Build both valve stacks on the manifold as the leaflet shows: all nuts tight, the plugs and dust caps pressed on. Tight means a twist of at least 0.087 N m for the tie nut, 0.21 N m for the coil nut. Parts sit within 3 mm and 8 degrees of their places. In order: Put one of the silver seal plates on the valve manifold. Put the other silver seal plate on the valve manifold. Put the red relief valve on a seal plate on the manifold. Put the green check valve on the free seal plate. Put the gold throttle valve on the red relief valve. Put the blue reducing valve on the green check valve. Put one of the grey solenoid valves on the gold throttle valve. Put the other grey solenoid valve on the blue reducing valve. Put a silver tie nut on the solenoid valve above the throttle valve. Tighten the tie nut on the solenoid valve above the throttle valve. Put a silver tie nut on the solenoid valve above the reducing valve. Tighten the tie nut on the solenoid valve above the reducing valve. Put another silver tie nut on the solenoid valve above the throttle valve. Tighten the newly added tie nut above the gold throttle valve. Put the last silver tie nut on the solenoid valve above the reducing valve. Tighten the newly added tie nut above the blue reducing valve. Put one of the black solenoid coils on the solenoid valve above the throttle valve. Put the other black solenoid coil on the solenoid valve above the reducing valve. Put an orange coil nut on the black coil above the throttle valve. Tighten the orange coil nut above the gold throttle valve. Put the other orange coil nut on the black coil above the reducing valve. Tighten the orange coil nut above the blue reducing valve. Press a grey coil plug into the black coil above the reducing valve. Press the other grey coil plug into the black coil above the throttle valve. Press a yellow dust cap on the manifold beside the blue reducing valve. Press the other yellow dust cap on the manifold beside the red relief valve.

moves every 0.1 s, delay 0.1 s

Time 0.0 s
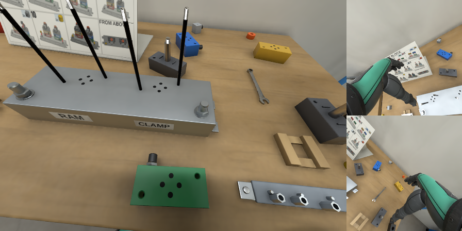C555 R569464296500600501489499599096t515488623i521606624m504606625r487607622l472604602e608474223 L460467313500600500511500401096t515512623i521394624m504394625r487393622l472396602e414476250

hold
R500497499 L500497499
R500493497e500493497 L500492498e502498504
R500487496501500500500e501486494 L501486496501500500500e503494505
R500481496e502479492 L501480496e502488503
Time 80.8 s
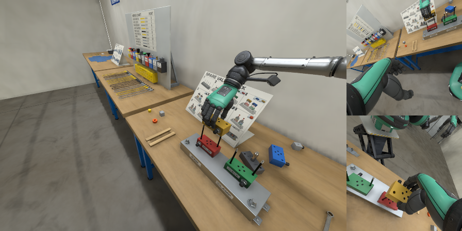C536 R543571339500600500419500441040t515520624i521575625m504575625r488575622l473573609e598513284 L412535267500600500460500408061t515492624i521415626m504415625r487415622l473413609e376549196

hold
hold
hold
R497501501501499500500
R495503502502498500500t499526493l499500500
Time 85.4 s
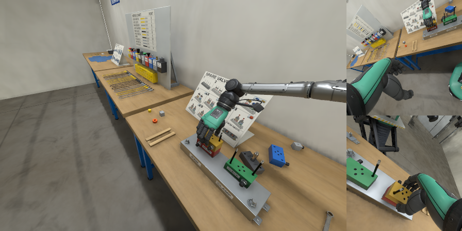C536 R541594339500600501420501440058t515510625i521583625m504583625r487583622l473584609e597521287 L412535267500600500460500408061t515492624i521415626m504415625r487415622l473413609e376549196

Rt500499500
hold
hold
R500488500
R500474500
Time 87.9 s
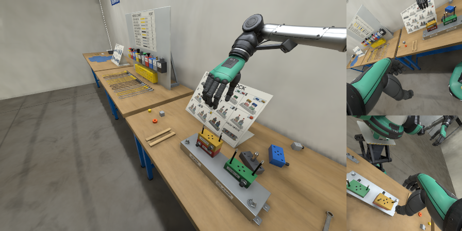C536 R541549339500600501420501440061t515509625i521585625m504585625r487585622l473587609e595508283 L412535268500600500460500408061t515492624i521415626m504415625r487415622l473413609e376549196

R513496502502504498500
R522494504503506497500
R532493504504508496500e511493487
R541491504504511495500e514491482
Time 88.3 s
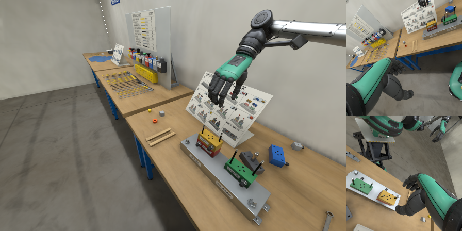C536 R550547341505600505415507447061t515509625i521585625m504585625r487585622l473587609e599506279 L412535267500600500460500408061t515492624i521415626m504415625r487415622l473413609e376549196

R548489503505514495500e517491478
R555488501505516495500e520494474
R562489497505518495500e523498471
R566491493505519495500e524500468
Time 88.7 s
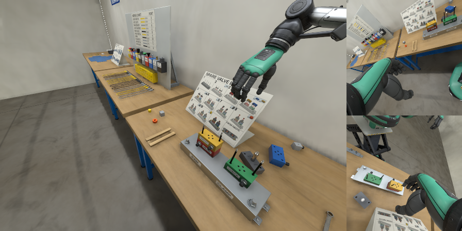C536 R573542341513599510406516468061t515509625i521585625m504585625r487585622l473587609e607504269 L412535267500600500460500408061t515492624i521415626m504415625r487415622l473413609e376549196

R568496489504520496500e524504466
R568501486503520498500e524509466
R565507483503520500500e524515467
R559514481502519501500e522519468
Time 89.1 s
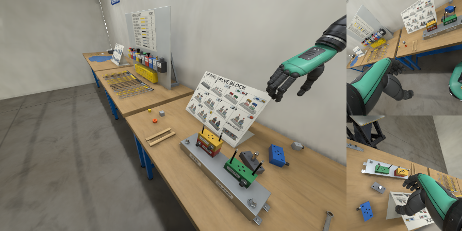C536 R601543336518598511402518498061t515509625i521585625m504585625r487585622l473587609e617508255 L412535268500600500460500408061t515492624i521415626m504415625r487415622l473413609e376549196

R552523481500518503500e520526473
R542528483499516504500e517529478
R532534487498513505500e514533484
R520538491498510505500e511535489
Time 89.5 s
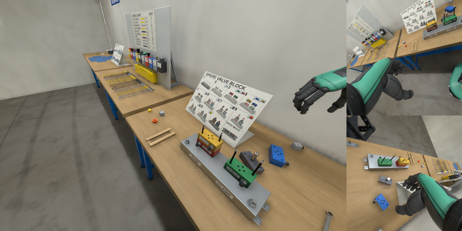C536 R619554329514599507403512520061t515509625i521585625m504585625r487585622l473587609e625520245 L412535267500600500460500408061t515492624i521415626m504415625r487415622l473413609e376549197

R509539496498508506500e508535494
R499538501498506506500e504533499
R491535505497503505500e502531503
R484532508498501504500
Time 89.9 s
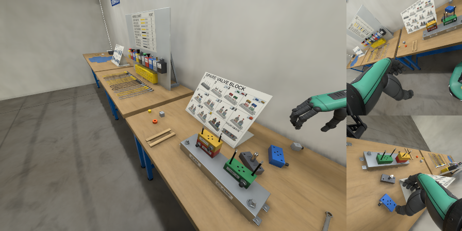C536 R620570329505600503404504529061t515509625i521585625m504585625r487585622l473587609e627534244 L412535268500600500460500408061t515492624i521415626m504415625r487415622l473413609e376549197

R479529511498500503500
R476520514499498503500e496520515
R475518514499497502500
R478514512500498501500
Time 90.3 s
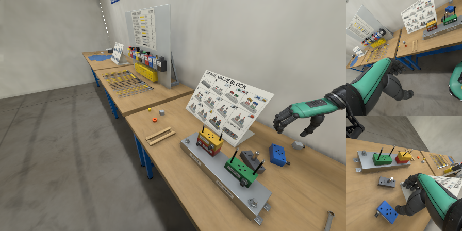C536 R611579333502600500404501527061t515509625i521585625m504585625r487586622l473587609e625543249 L412534267500600500460500408061t515492624i521415626m504415625r487415622l473413609e376549197

R478513510500498501500e495511511
R484506508500498501500e496506509
R489503506e497503507
R493503503500499500500e498504505
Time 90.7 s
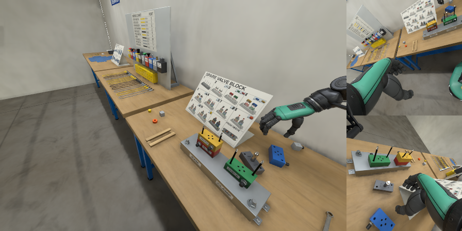C536 R604584337500600500403500524061t515509625i521585625m504585625r487586622l473587609e624548254 L412535268500600500460500408061t515492624i521415626m504415625r487415622l473413609e376549196

Re500500500
hold
hold
hold
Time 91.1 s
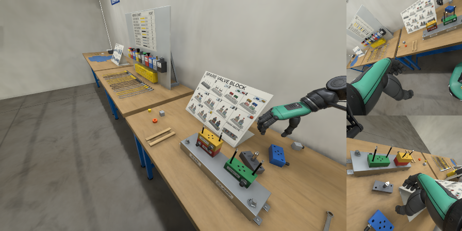C536 R603583338501600500403501524061t515509625i521585625m504585625r487586622l473587609e624548254 L412535267500600500460500408061t515492624i521415626m504415625r487415622l473413609e376549196

R500489500
R503483500500501500500t500497500i500503500m500503500r500503500l500503500
R513497500500505500500l500501500
R525520499500510500500i500503500m500503500r500503500
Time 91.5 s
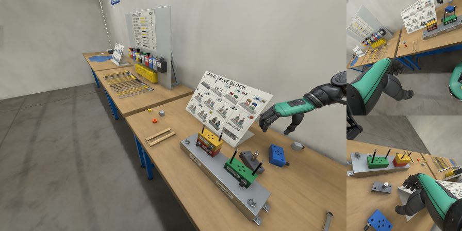C536 R605580338501600500404501526065t515507625i521587625m504587625r487588622l473590609e624547254 L412535267500600500460500408061t515492624i521415626m504415625r487415622l473413609e376549196

R533537499500513501500l500501500
R535542499500514501500l500500501
R531539499500512500500
R525531499500510499500l500501500
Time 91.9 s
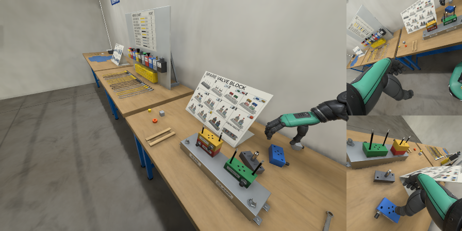C536 R618596337499600500410500544067t515506625i521588625m504588625r487589622l473589609e625546249 L412535267500600500460500408061t515492624i521415626m504415625r487415622l473413609e376549197

R516521500501507499500
R510514500501505500500
R505507500500502500500
hold
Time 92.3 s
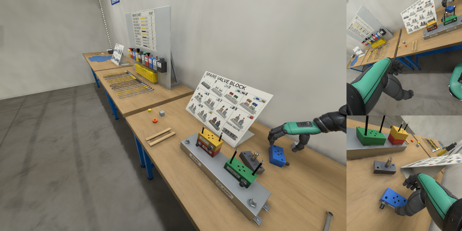C536 R623603337499600500414499551067t515506625i521588625m504588625r487589622l473590609e625546249 L412535267500600500460500408061t515492624i521415626m504415625r487415622l473413609e376549197

hold
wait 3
R499499500
hold
hold
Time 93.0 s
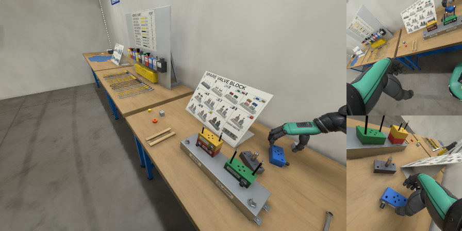C536 R623603337500600500414500550067t515506625i521588625m504588625r487589622l473590609e625546249 L412535267500600500460500408061t515492624i521415626m504415625r487415622l473413609e376549196

hold
R501510499
R502521499t500502500i500497500m500497500r500497500l500498500
R501527499t501503500i500498500m500499500r500495500l500496500
R501526499t501516499i500492500m500496500r500496500l500497500
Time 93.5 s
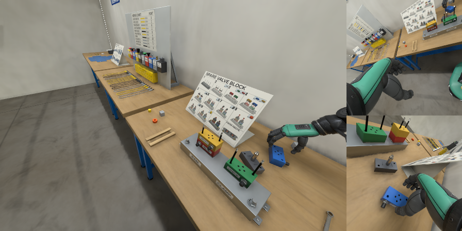C536 R623608337500600500414500550065t515507625i521587625m504587625r487587622l473588610e625549249 L412535267500600500460500408061t515492624i521415626m504415625r487415622l473413609e376549197

R500521500500501499500t500503500i500497500l499500499
R500516500t500512499i500492500m500495500l499503499
R500509500t500494500i500502500m500499500
Rt500495500i500502500
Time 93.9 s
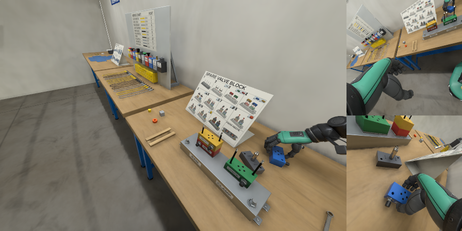C536 R624617337500600500414500551050t515516624i521580625m504583625r487585622l474583611e624552250 L412535267500600500460500408061t515492624i521415626m504415625r487415622l473413609e376549197

Rt500492500
Rt500503500i500496500m500497500r500497500l499505498
Rt500511500i500490500m500491500r500492500l499500498
Rt500508500i500492500r500492500l499496498
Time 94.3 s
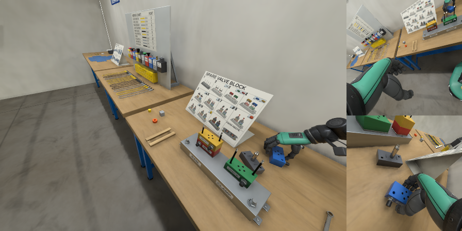C536 R624617337500600500414500551054t515512624i521581626m504582625r487583622l473584611e624552250 L412535267500600500460500408061t515492624i521415626m504415625r487415622l473413609e376549196

Rt500510499m500497500r500493500l499492499
Rt501521495i500491498m500497499r500495500
Rt503535489i499484496m500493498r500497500l500497500
Rt503535488i499482495m500491497r500494499
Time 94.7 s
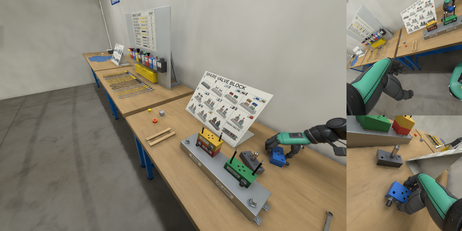C536 R624617337500600500414500551042t515519624i521576625m504577625r487576622l472577609e624552250 L412535267500600500460500408061t515492624i521415626m504415625r487415622l473413609e376549197

R499499500t503536488i499478495m500488497l500497500
Rl500496500
Rr501494499
Rt502534488i500479495l500499500
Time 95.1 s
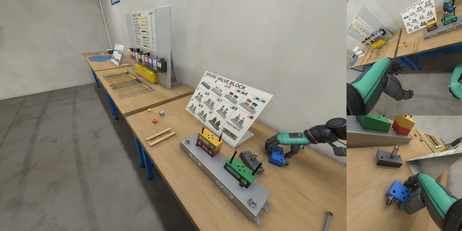C536 R623617337500600500414500551040t516520624i520575625m503575625r487575622l472574609e624552250 L412535267500600500460500408061t515492624i521415626m504415625r487415622l473413609e376549196

R500498500t501530491i500482496m501491498l500499500
R500489500t500528492i500483496m501492498
R500478500t500526493i500484497r500496499
R500464500t500525493i500485497m500493498
R499455500t499523494i500486497
